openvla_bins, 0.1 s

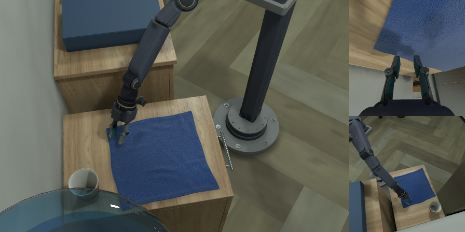R -198 72 1299, -29 82 50, 80 49 -34, 30. Camera 1754, -1 -56 -83

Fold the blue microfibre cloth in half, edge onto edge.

126 124 130 130 136 138 73
